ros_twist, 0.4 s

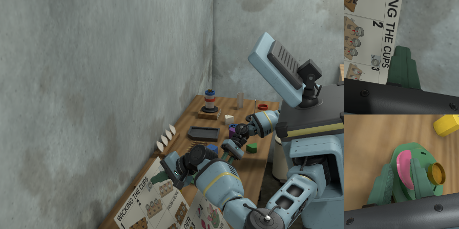R 417 -277 62, 28 80 -52, 62 26 74, 26. L 531 333 341, 82 -8 -57, 57 -4 82, 0. Base. Camera 92 1426 1096, 30 -87 -40, -95 -31 -2

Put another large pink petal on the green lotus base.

right_twist: {linear: {x: -0.009, y: -0.024, z: 0.016}, angular: {x: 0.00, y: 0.00, z: 0.00}}
right_gripper: {position: 0.026}
left_twist: {linear: {x: 0.000, y: 0.000, z: 0.000}, angular: {x: 0.00, y: 0.00, z: 0.00}}
left_gripper: {position: 0.000}
cmd_vel: {linear: {x: 0.000, y: 0.000}, angular: {z: 0.000}}
